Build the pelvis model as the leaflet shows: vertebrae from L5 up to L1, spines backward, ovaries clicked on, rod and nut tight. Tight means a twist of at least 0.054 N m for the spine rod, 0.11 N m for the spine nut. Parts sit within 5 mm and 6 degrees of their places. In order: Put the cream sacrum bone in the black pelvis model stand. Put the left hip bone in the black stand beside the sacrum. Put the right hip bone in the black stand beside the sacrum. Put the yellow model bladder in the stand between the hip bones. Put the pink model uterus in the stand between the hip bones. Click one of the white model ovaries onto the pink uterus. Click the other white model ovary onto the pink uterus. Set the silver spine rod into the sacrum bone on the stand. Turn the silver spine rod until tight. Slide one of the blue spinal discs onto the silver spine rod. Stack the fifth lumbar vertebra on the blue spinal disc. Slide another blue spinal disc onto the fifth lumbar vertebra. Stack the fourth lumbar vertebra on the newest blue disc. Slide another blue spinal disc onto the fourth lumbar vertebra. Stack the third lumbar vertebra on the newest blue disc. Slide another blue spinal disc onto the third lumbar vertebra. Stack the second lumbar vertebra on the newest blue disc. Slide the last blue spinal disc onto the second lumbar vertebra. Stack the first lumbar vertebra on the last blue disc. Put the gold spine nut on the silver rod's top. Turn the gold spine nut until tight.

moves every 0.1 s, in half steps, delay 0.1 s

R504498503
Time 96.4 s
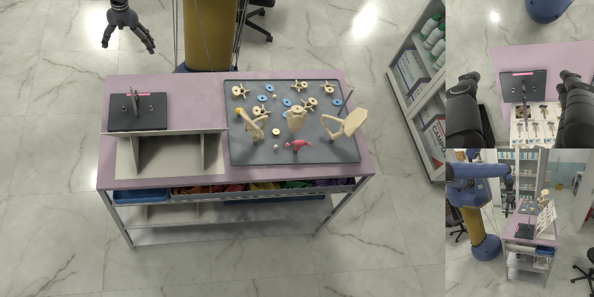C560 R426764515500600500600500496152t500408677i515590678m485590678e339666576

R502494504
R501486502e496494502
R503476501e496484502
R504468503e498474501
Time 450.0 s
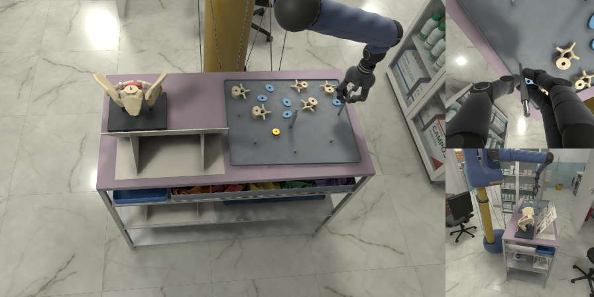C560 R650795483500600500415500553000t500491675i515514678m485503676e559658451

R501484502
R499474503m500501500
R500466504
R498466505
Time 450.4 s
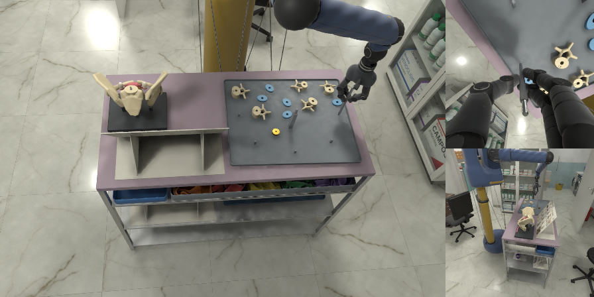C560 R650790483500600500415500553000t500490676i515514678m485505676e558656451

R500478504t500506497i500492496m500499499
R500492504t500507497i500490496m500498499
Rt500508496i500489496m500497499
Rt500510495i500488495m500496498
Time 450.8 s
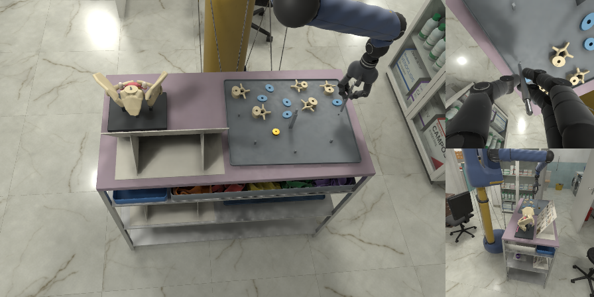C560 R650788483500600500415500553000t500491676i515514678m485505676e558655450

R498496501t500512495i500487495m500494498
R491490496t500511495m500495498
R478482489499498498500i500486494
R455476474t500511495m500495498
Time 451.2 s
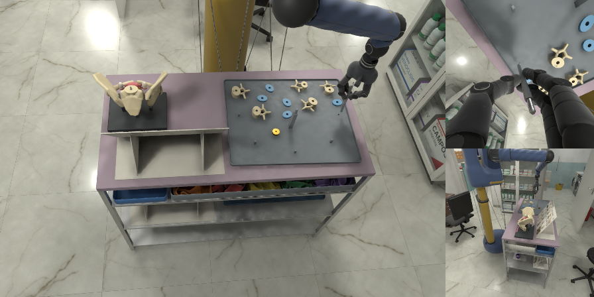C560 R647787481500600500415501552000t500492676i515514678m485503675e555654450

R430474458498498496500e413480485
R412474449497498495500e391480487
R407476452e383484489
R404476456498498496500e383488496
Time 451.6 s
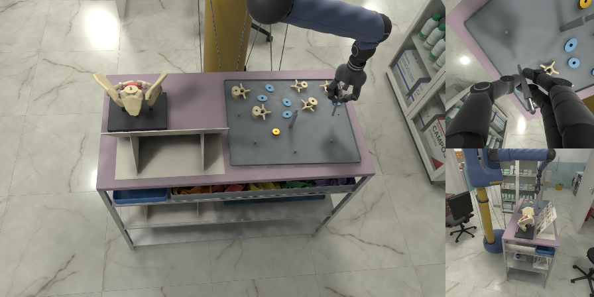C560 R633782472503600498414504551000t500492676i515514678m485503675e539650447

R404476460498498496500e381488502
R404480465e381492506
R402480464499500498500e382492513
R399484467497498499500
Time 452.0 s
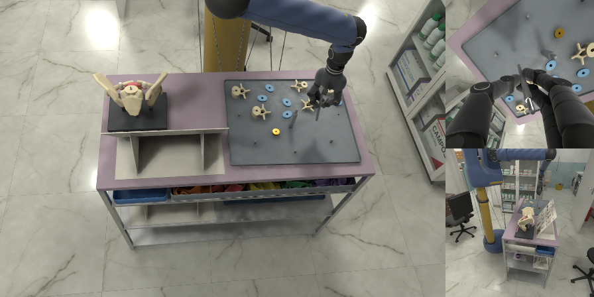C560 R609778461506600497414507550000t500492676i515514678m485503675e507647448

R397484468496498497500
R398480470
R400476474499498498500
R400472478e390494540
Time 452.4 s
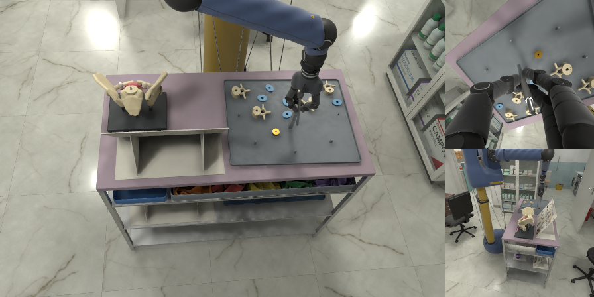C560 R587774454509600496413510549000t500492676i515514678m485503675e480647454

R399470481e387500547
R398468486498498501500e388506553
R394468488e389512559
R395466490e393512563
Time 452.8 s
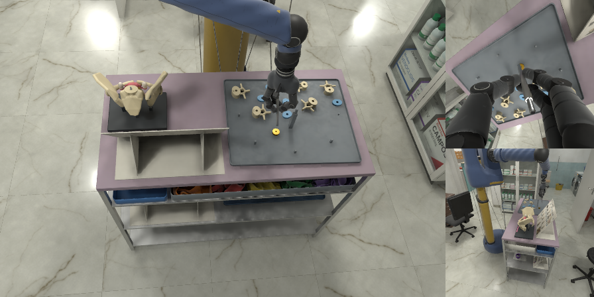C560 R565768449509599495413511548000t500492676i515514678m485503675e455647465

R392468494i500485494e396520569
R393464495498498501500
R393464498
R397464502501498502500
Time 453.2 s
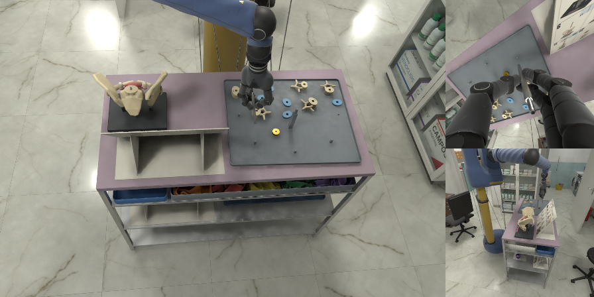C560 R541761447510599495412511547000t500492676i515514678m485503675e432653481

R399466506502498504500
R404464506
R406464507500498504500
R423468504
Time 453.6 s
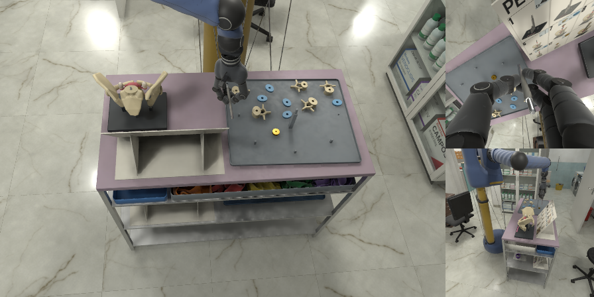C560 R520754448509599495411510545000t500492676i515513678m485503675e416659498

R441474504e470504541
R452478503e475484534
R453478505500500504500e475476534
R446476508e471474543
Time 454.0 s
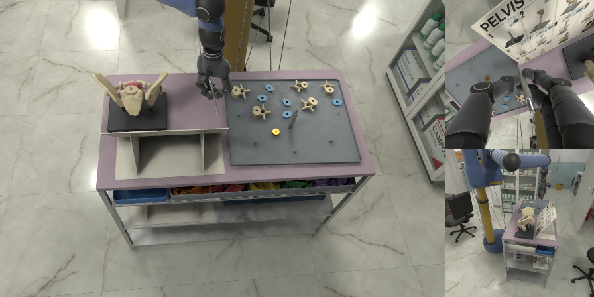C560 R508750448508600496411509545000t500492676i515513678m485503675e409657507

R441472513t500510496i500484493e467472549
R438472515501498502500e471472552
R429470515502498504500e471470552
R415468515500498504500e466462563
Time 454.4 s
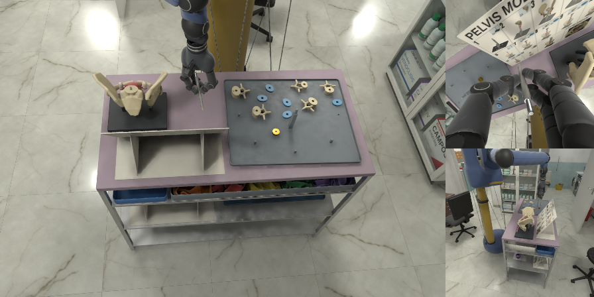C560 R494745450506600496411507544000t500491676i515513678m485503675e403651518

R403468517500498504500e464458573
R401470523500498504500e468462576
R403468526503498505500e472460571
R402464529503498505500e474454575
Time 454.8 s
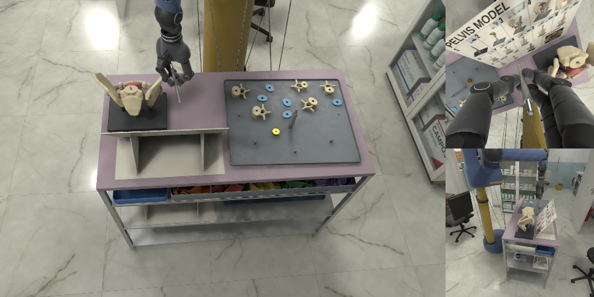C560 R475739453504600496410505543000t500491676i515513678m485503675e397645530

R401464535501498506500e478454577
R400468542502498508500e480452578
R404476544502498508500
R403484547504498507500
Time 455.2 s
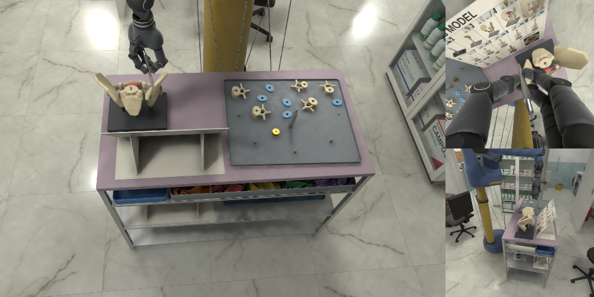C560 R450732462499600498409500541000t500491676i515513678m485503675e390632551

R413500546504500507500e493460560
R433524540502498508500e504440538
R459538526501498506500e513432511
R483536511e516442492
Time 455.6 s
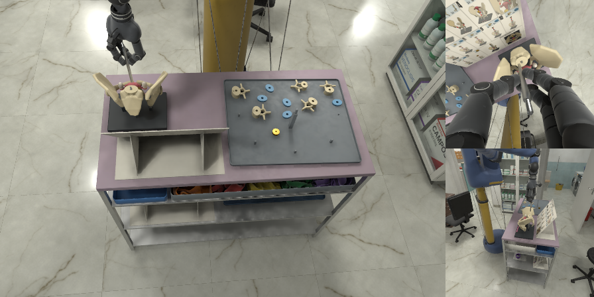C560 R435736469495600500409495540000t500491676i515513678m485503675e390624561

R496522505e513464486
R501508502e506486490
hold
hold
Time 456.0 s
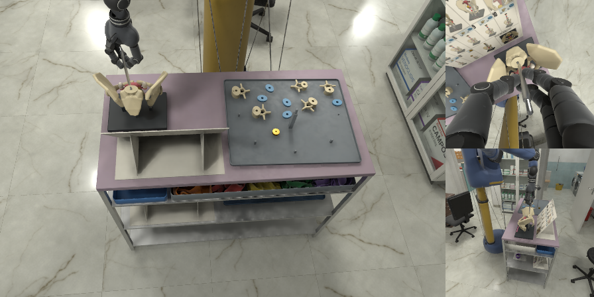C560 R434740470494600500409494540000t500491676i515513678m485503675e392615560

hold
hold
R504496500
R505496497
R505496497
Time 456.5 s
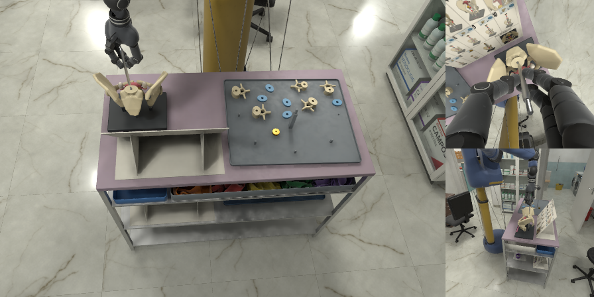C560 R434740470494600500409495540000t500491676i515513678m485503675e392615560

hold
hold
R505502502501500502500e505496484
R504506500e510484476
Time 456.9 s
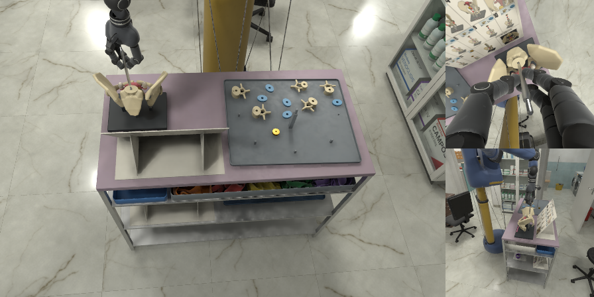C560 R434740469494600500409495540000t500491676i515513678m485503675e392614559

R506510499e510482476
R504510500e509484482
R503508501
R501506502
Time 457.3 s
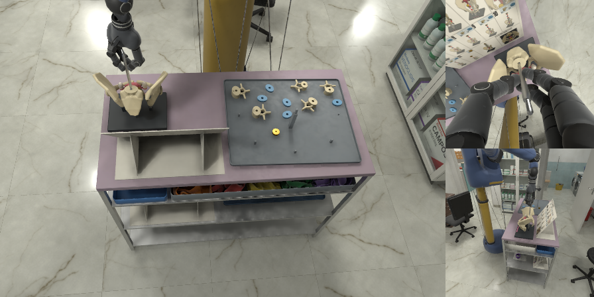C560 R435743469493600501409494540000t500491676i515513678m485503675e394611556

hold
hold
hold
hold
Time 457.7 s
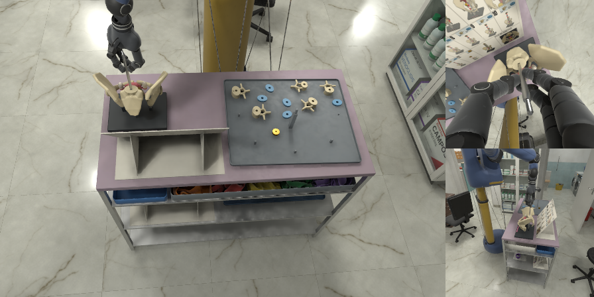C560 R434744469493600500409494540000t500491676i515513678m485503675e394611556

R504504503
R504510503501504502500
R504506500501526502500
R504502500500552500500
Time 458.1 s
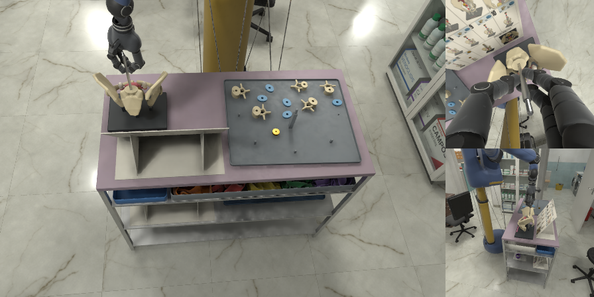C560 R435745469493600501412493547000t500491676i515513678m485503675e394612555

R504502495500576500500e497526481
R503502494500592500500
R502502492500600500500e495532482
R501502493500602500500
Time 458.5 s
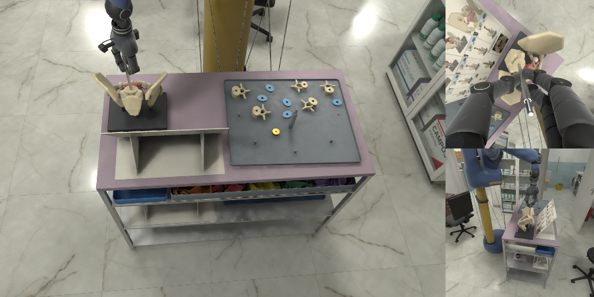C560 R435745467495600505458494590000t500491676i515513678m485503675e393616553

R499502494500602500500e496530488
R500502496500604500500
R498500496500604500500e495526498
R496500497500604500500e490530507
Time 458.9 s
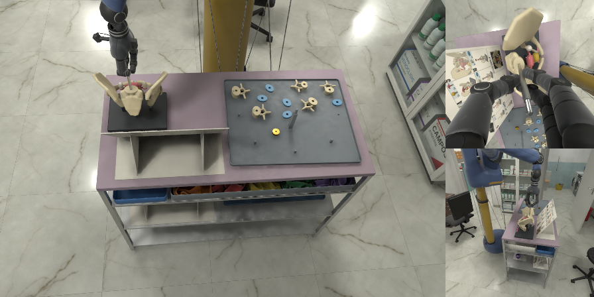C560 R434745466499600507523494597000t500491676i515513678m485503675e393619553

R496500497500602500500
R496500500500602500500e492528511
R496500500500604500500
R495500503499604498500e490530524
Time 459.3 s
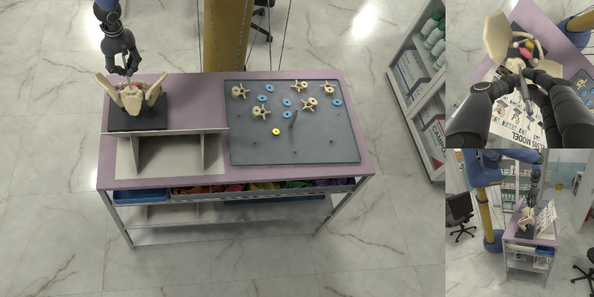C560 R432745466504600505589494546000t500491676i515513678m485503675e390626558

R496500505499604498500i500484493
R496500505500602500500e490532524
R497500506500600500500
R498500505500598500500e492530523
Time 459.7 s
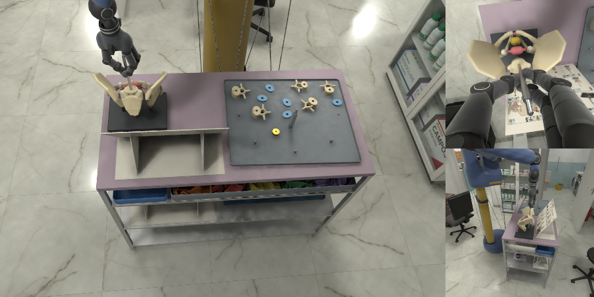C560 R431745467507600500596493473000t500491676i515513678m485503675e388631564

R499500507500598500500
R501500506500596500500e495526516
R501500506500596500500
R504500507500596500500e494526514
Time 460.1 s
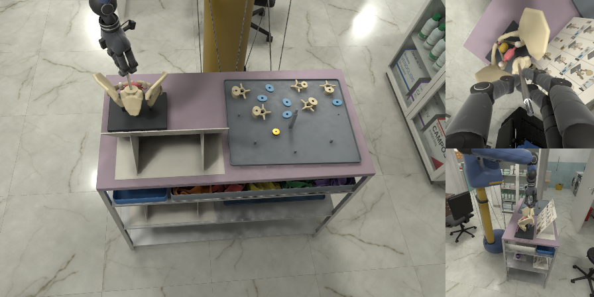C560 R431745468506600496555493417000t500491676i515513678m485503675e386636570

R504500507500596500500e497524506
R504500507500594500500e497522504
R506502506500592500500e500516496
R507502505500590500500e499516494
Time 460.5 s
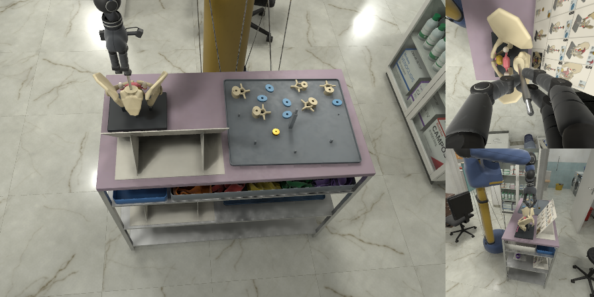C560 R431745469502600493489493401000t500491676i515513678m485503675e386640572

R506500503500582500500e501514486
R505500502500568500500
R504500500500542500500
R503500501
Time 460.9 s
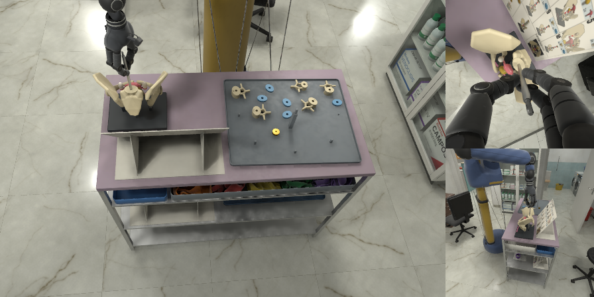C560 R432745470499600493444493417000t500491676i515513678m485503675e386641571

hold
hold
Rt500506498i500491496m500497499
Rt500501500i500499500m500499500
Rt500499500i500501500m500501500
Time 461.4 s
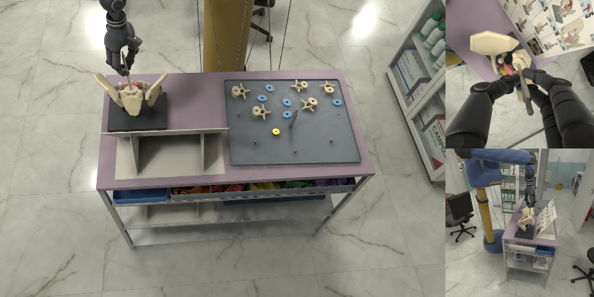C560 R432745470499600493443493418000t500491676i515513678m485503676e386641571

Rt500497500i500502500m500503500
Rt500496500i500503500m500504500
Rt500493500i500505500m500508501
Rt500494500i500505500m500509502
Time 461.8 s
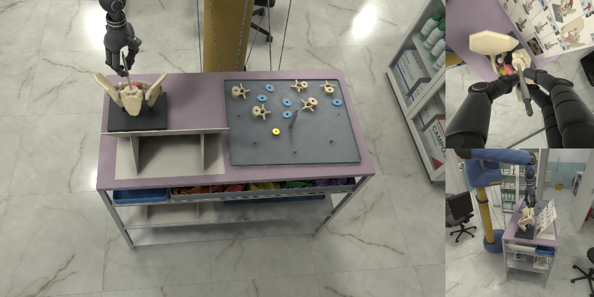C560 R432746470499600493443493418002t500487677i515516678m485506676e386641571

Ri500502500m500508502
Ri500498500m500505501
Rm500503501
R503498501500490500500
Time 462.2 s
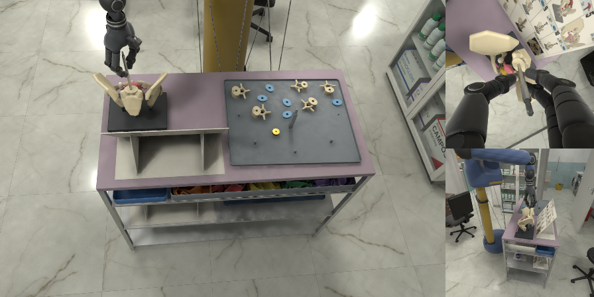C560 R432746470499600493443493418012t500482677i515518678m485515678e386641571

R500498500500464500500e501504497
R497498499501438502500m500501500
R498498496503420501500e502492490
R498498496502412499500
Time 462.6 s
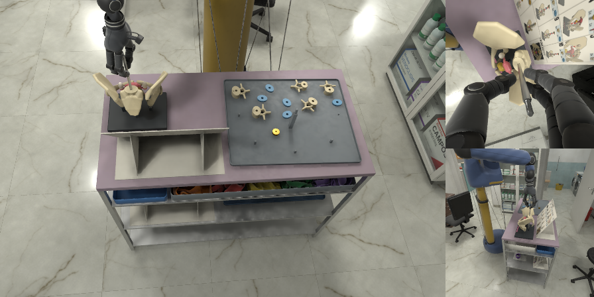C560 R431746470501600494480494402012t500482677i515517678m485516678e386640571

R499498494500408500500e504490486
R501496493500408500500
R503496494501408502500e505486475
R503496494501404502500
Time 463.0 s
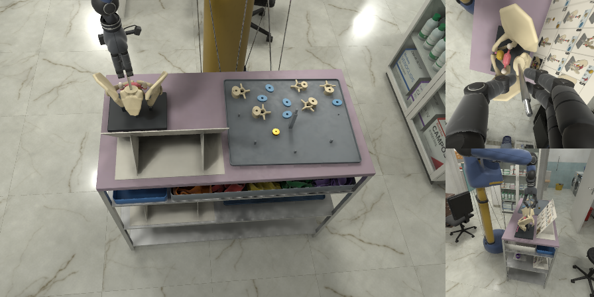C560 R431746468504600496547495412012t500482677i515517678m485516678e386636569

R503496494501404502500e506484469
R503496494501404502500
R508496494500402500500e506482472
R509498495498402501500e507484471
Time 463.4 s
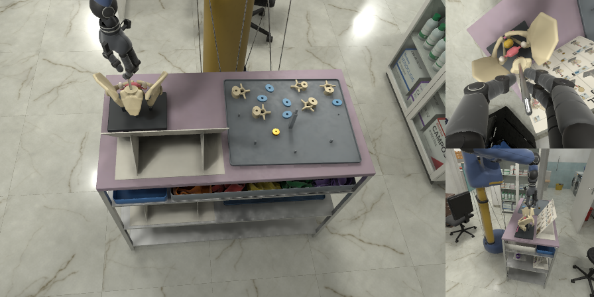C560 R431745467505600500590496457012t500482677i515517678m485516678e387633565

R510498497498400501500e510482468
R511498499499400503500e509480470
R512496501499400503500e508482473
R513496502498400501500e509484475
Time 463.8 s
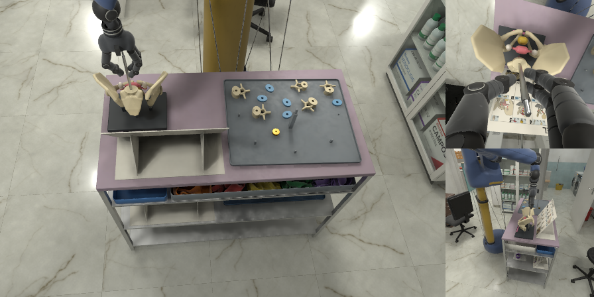C560 R432746466503600502595496530012t500482677i515517678m485516678e389628560

R511496503500398500500e508480480
R510496506498398501500e508480485
R510496506498400501500e507482487
R508496507498400501500e506482490
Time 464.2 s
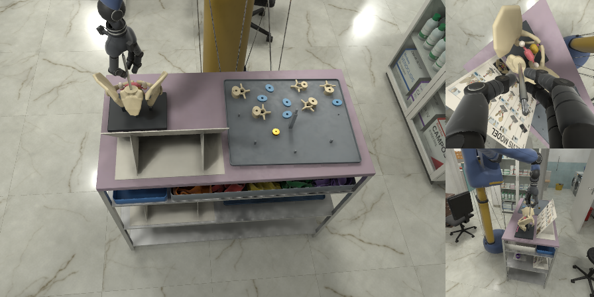C560 R434745466500600503549497587012t500482677i515517678m485516678e391623557

R505496509499398498500e506482494
R502496508499400498500e505480497
R502498508497404499500e504482500
R503498510497406499500e506482499
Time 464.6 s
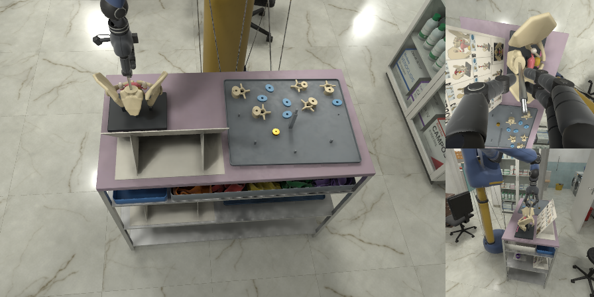C560 R435745468499600502467498594012t500482677i515517678m485516678e392617557

R500498509499406498500e504486503
R499496507499404498500e506482499
R498496505499404498500e504484500
R498498505500404500500
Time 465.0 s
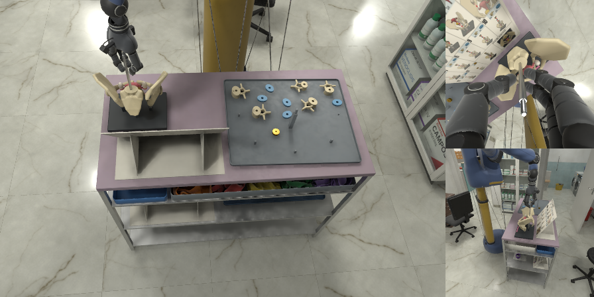C560 R434745469499600500413499550012t500482677i515517678m485516678e393613559

R497498504499404498500e507482496
R496496505499406498500
R496496505499420498500e506486494
R497496504500436500500t500505500i500495500m500495500
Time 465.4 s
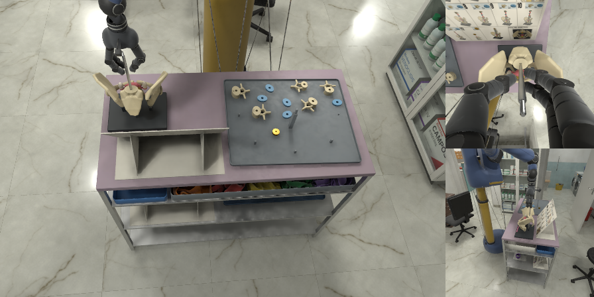C560 R433745470500600500401500485012t500482677i515517678m485516678e395608559

R500498500500464500500
R501498502t500505500i500495500m500495500
Rt500505500i500499500m500495500
Rt500505500m500495500
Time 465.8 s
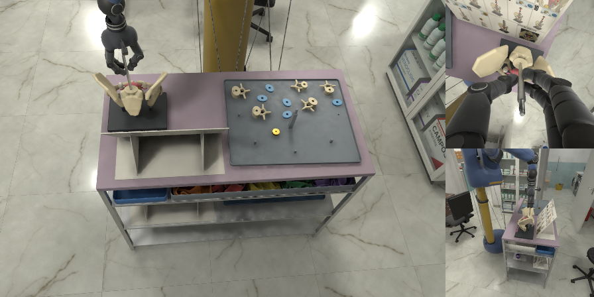C560 R433745470500600500405500469002t500487677i515514679m485511678e395606559

Rt500502499i500497499m500499499
Rt500505497i500492497m500497498
hold
R503498501500506500500
R504496500500528500500t500505498m500498499e495516496
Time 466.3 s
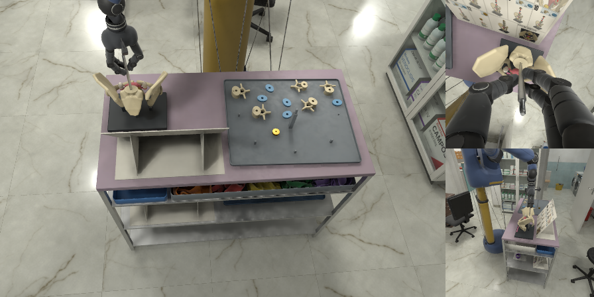C560 R433745470500600500405500470000t500489676i515513678m485507677e395606559

R507496501500554500500
R509496500500578500500t500506498i500492498e493526495
R511496499500592500500t500508496i500490496m500497499e491528496
R508496498500594500500t500509496i500489496m500496499e493528495
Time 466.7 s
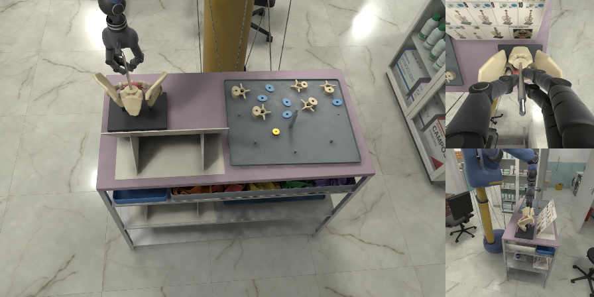C560 R434745470500600500401500515000t500490676i515513679m485506676e393611559

R510496497500596500500t500511495i500487495m500495498e494528492
R507494496500596500500t500512495m500495498e494530492
R506494494500596500500t500512494i500486494e494526492
R504494495500596500500i500485494m500495498e495524491
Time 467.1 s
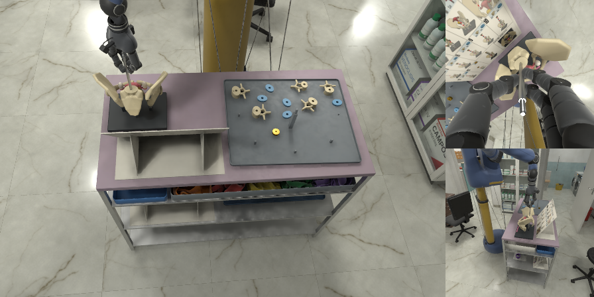C560 R435745468500600500435500576000t500490676i515513679m485503675e392616560

R504494495500598500500
R503494496500598500500e496524493
R502496495501596502500
R500496496501596502500e495526491
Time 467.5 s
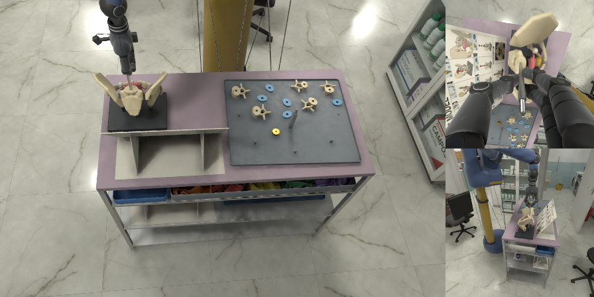C560 R434745467500600500502500600000t500490676i515512679m485502675e391620559

R500496496500596500500
R498496496500596500500e495526496
R496496497500598500500
R496496497500600500500e495524498
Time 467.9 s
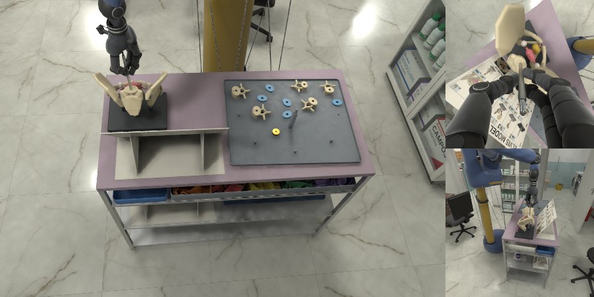C560 R434745466500600500560500580000t500490676i515512679m485502675e390624560

R497496499500598500500
R497496499501598502500e495524496
R497496499501598502500
R498496501500596500500
